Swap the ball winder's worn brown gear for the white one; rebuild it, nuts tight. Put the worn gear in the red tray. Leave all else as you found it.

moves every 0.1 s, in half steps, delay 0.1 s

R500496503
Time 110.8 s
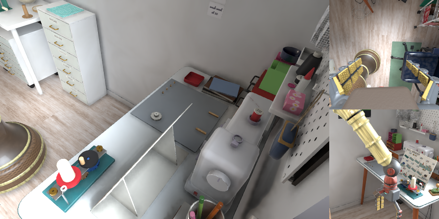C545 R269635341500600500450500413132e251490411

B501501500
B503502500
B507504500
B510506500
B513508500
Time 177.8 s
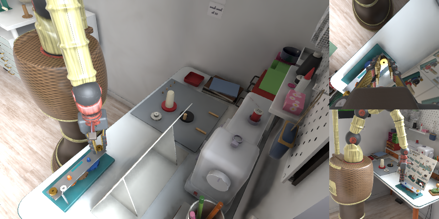C545 R451677372500600500595500531022e431511406

hold
R498496501
R498494501
R498492501
R498490501
R498490501
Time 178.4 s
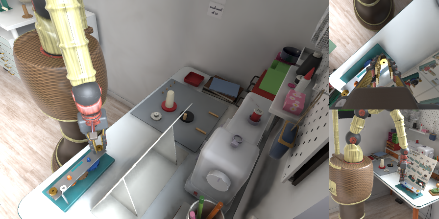C545 R451676372500600500595500531022e431510406

R498490501
R498490501
hold
hold
hold
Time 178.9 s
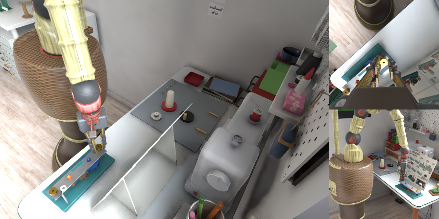C545 R451675372500600500595500531022e431509407

R500496503
hold
R499494506
hold
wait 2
R500480503
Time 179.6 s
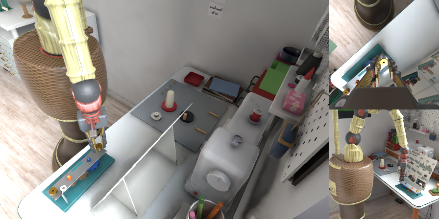C545 R451675372500600500595500531022e431509407

R499464506500502500500
R508454519500510500500
R517456536500520500500
R523474546500530500500
R526496553500534500500
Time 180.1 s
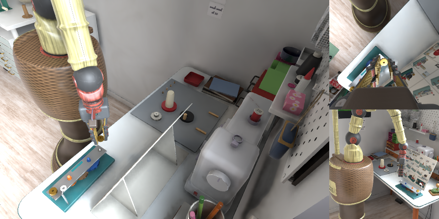C545 R454666378500600499599500517022e430502415

R529508557500536500500
R529508557502536499500
R529508557502536499500
R529508557500536497500
R527508558502538499500
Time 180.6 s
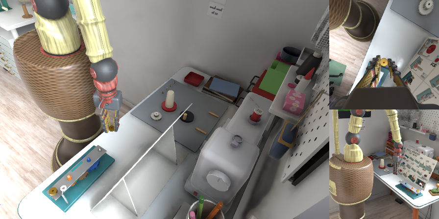C545 R462669393499600499599501483022e437502422

R526506556502538499500
R528506555502536499500
R529508557502536499500
R529508557502536499500
R528508555500536497500
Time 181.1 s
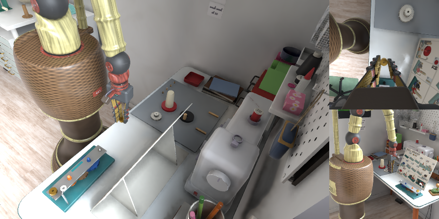C545 R470672408499600500587501450022e445504429

R526508556500536497500
R526508556502536499500
R528508555502538499500
R528508555502538499500
R528508555502536499500
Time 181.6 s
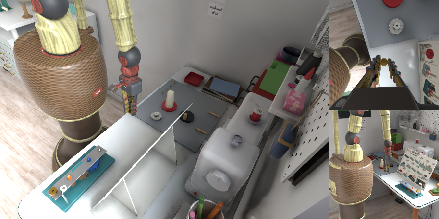C545 R478675423499600499564500423022e452505438

R528508555502536499500
R528510555502536499500
R525516552502534499500
R519536541502528499500
R512554527502520499500
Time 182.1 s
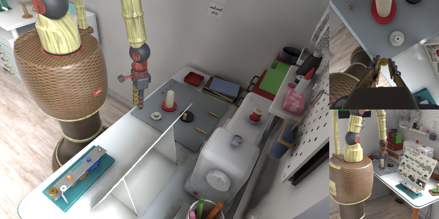C545 R486680437499600499538499407022e460510446

R506550510
R500534503
R497514500
hold
hold
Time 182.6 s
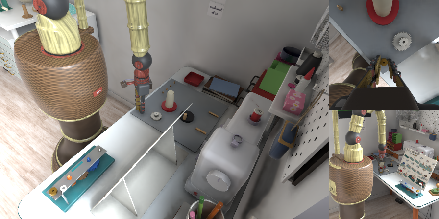C545 R487689439500600500534500406022e465517446

hold
hold
hold
R497498497
R496498495
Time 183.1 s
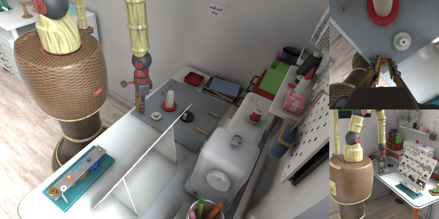C545 R487689439500600500534500406022e465518445

hold
hold
hold
hold
R497500500
R497502500500502500500
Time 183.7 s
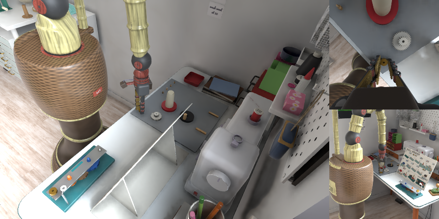C545 R486689438500600500534500406022e466518445

R499504498
R497496500500500500500
hold
hold
R499498498
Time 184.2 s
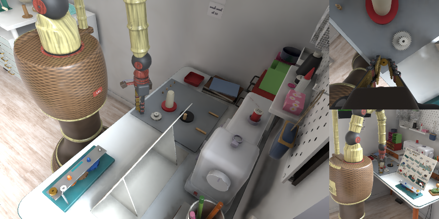C545 R486689438499600500533500406022e466518445

hold
hold
R497498500500500500516
hold
hold
hold
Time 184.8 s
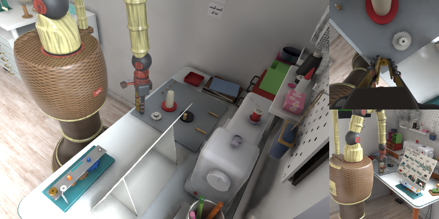C545 R486689438499600500533500406025e466518445

hold
hold
hold
hold
R499480498
R496460495502502499492
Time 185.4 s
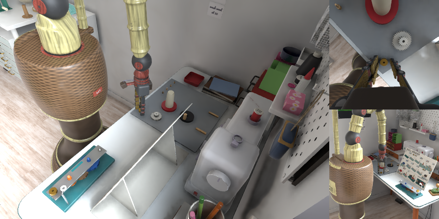C545 R486689438499600500533500406038e465517445

R486442480502506499500
R474436459500512500500
R459448432500522500500
R450468412500528500500
R445482403498530501500
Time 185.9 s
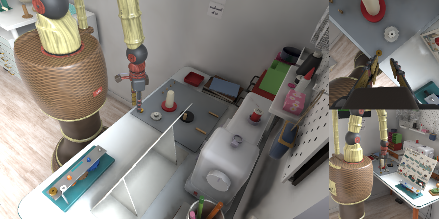C545 R480676428500600501522501402033e452506438

R442484402498532501500
R441484404498532501500
R441484404498532501500
R441484404498532501500
R442484402498532501500
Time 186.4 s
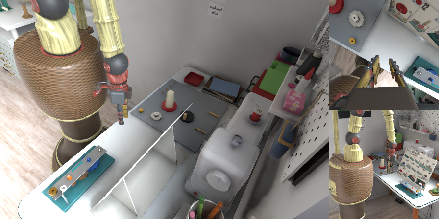C545 R465672402501600501492501400030e439504423

R442484402497530503500
R441484404498530504500
R442482402498532501500
R443482404498532501500
R442484405497532503500
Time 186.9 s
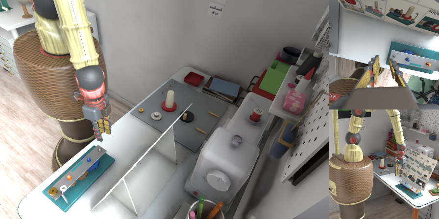C545 R450668376501600501464502407030e426503412

R442484405497532503500
R442484405498530501500
R443482404498530501500
R445482406500532503500
R443484407500532503500
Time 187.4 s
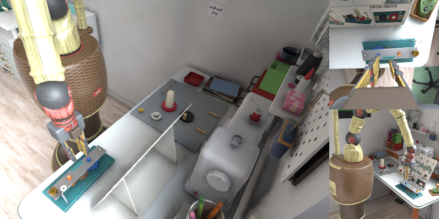C545 R435664350501600501439502421030e416506401

R443488407498532501500
R447498411497530503500
R460526437497522503500
R476552462498512501500
R488552486498506501500
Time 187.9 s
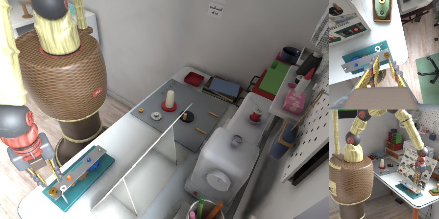C545 R422666328501600501421501439030e410515389

R496536498
R500514503
R499502506
hold
R500498503
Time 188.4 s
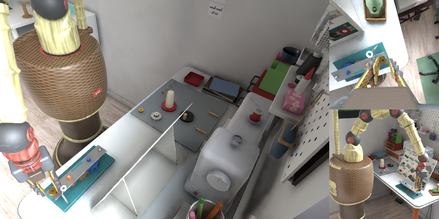C545 R422673327500600501420500440030e410519387

hold
hold
R501496504
hold
hold
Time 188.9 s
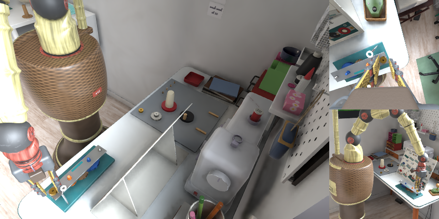C545 R422673327500600500420500440030e411519387

hold
R500506503
R501516502
R501518502
R501514502
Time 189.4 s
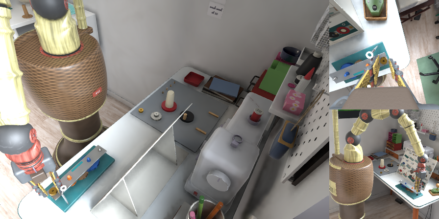C545 R422676327500600501420500440030e411521385

R500506503
hold
hold
R500496503500500500482
hold
hold
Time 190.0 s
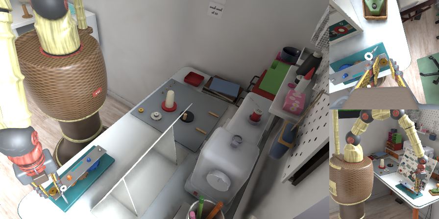C545 R422678327500600501420500440030e411522385

hold
hold
hold
hold
hold
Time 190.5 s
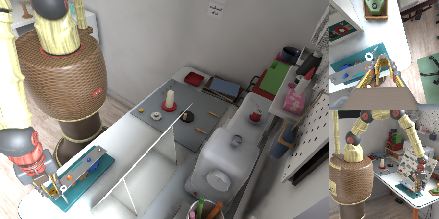C545 R423678327500600501420501440023e411522385

hold
hold
hold
hold
R498496501499454498500
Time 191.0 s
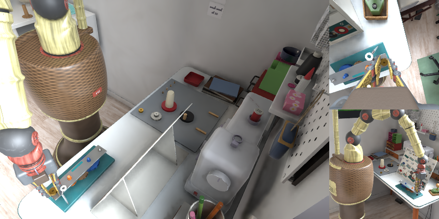C545 R423678327500600501420501440022e411522385

R497496503499408498500
R497496503498390501500
R497496503498390501500
R497496503498390501500
R497496503498390501500
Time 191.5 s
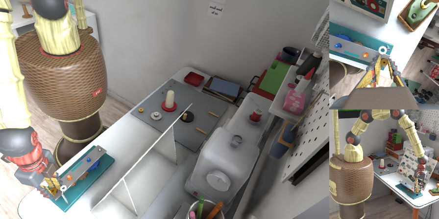C545 R423678327501600501502501400022e411522385

R496496501497390500500
R496496501497390500505
R496496501497390500500
R496496501498390501500
R496496501497390500500
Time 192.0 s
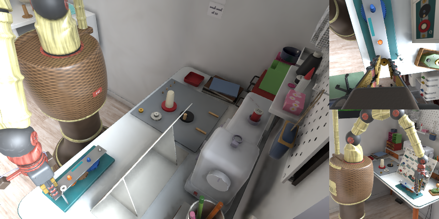C545 R423678327501600501586500450022e411522385

R496496501497398500515
R496496501498436501507
R500496503498484501500
R501496502500538500500
R500496503500580500500
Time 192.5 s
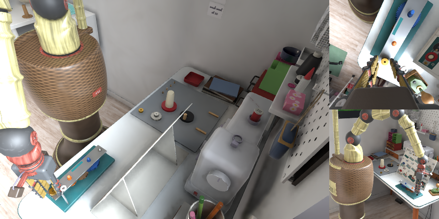C545 R422678327500600501599500483034e411522385

R500496503500598500500
R500496503500600500500
R500496503500600500500
R500496503500600500500
R500496503500600500500
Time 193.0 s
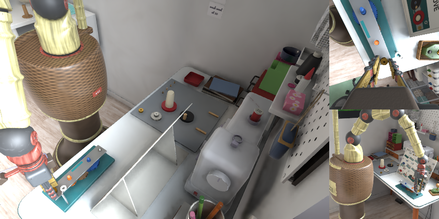C545 R422678327500600500545500411029e411522385

R498496501500602500500
R498496501500602500500
R500496503500600500487
R500496503500600500500
R500496503500586500500
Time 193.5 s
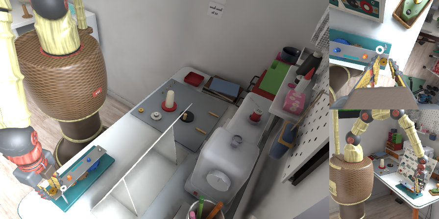C545 R422678327500600500454500411029e411522385

R500496503500516500500
R500498503500442500500
R498496501499406498500
R498496501499398498500
R497496503500398500500
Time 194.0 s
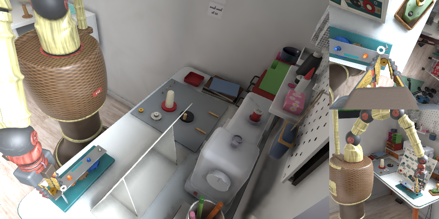C545 R422678327501600500494500400022e411522385

R497496503498398501500
R497496503498400501500
R497496503498400501500
R497496503498398501500
R497496503498398501500
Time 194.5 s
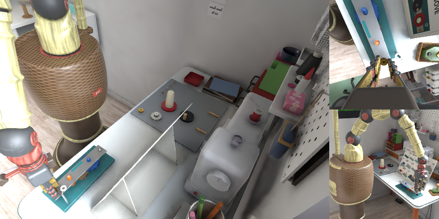C545 R423677327501600501578500437022e411522385

R496496501497398500500
R496496501497406500500
R496496501498442501500
R496496501498478501500
hold
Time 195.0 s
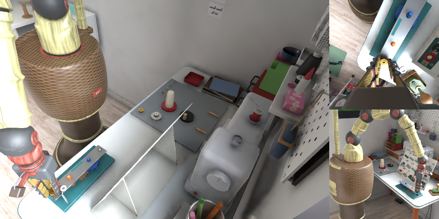C545 R423677327501600501600499496022e411522385

hold
R500496503500500500500
hold
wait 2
R496496501500502500515
R496496501500510500508
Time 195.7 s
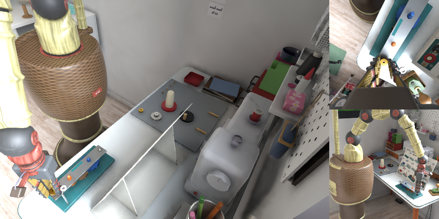C545 R423677327501600501600499497022e411522385

R496496501500544500500
R496496501500580500500
R496496501500598500500
R496496501500602500500
R500496503500600500500
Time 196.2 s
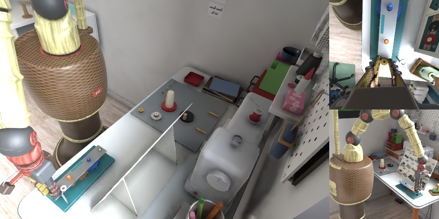C545 R422677327501600500581500441030e411522385

R500496503500600500500
R500498503501600502500
R500498503501600502500
R500496503500600500500
R500496503500602500487
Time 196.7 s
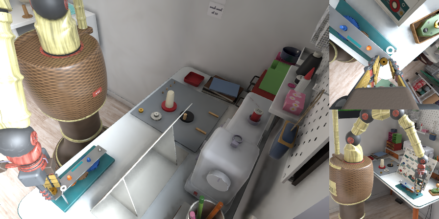C545 R422678327500600501500501400030e411522385

R500496503500602500500
R500496503500586500500
R498496501500516500500
R498496501500442500500
R500496503499406498500
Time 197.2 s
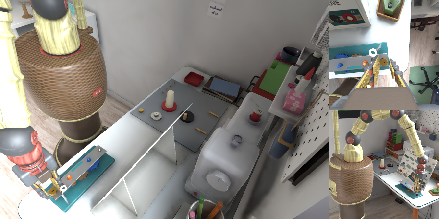C545 R422678327500600500450500414025e411522385

R498496501499398498500
R498496501498398501500
R498496501498400501500
R497496503498400501500
R497496503498400501500
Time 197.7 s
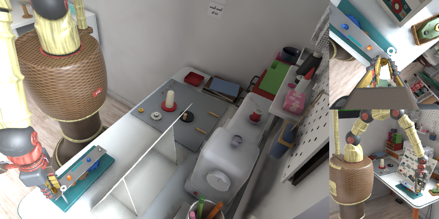C545 R423678327501600501540500408022e411522385

R497496503498398501500
R497496503499398498500
R497496503499400498500
R496496501498406501514
R496496501498442501508
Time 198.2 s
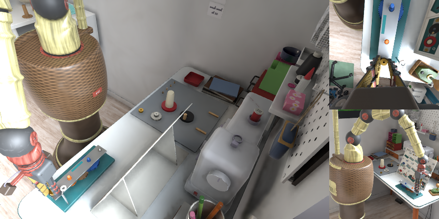C545 R423677327501600501598499479022e411522385

R496496501498488501500
R496496501498540501500
R498496504500580500500
R501496504500596500500
R500496503500600500500
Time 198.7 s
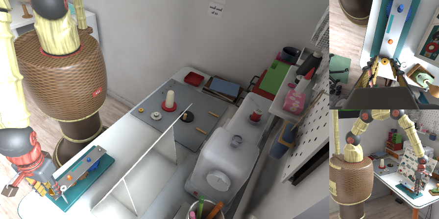C545 R422677327501600501590500457032e411522385

R500496503500600500500
R500496503500600500500
R500496503500600500500
R498496501500602500500
R498496501500602500500
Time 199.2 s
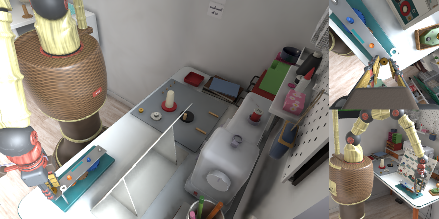C545 R422677327500600500518500402030e411522385

R500496503500600500487
R500498503500600500500
R500496503500586500500
R500496503500516500500
R500496503500442500500
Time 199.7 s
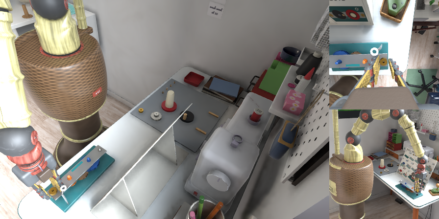C545 R422677327500600500440500420024e411522385

R498496501500406500500
R498496501500398500500
R498496501500398500500
R497496503500398500500
R497496503499398498500
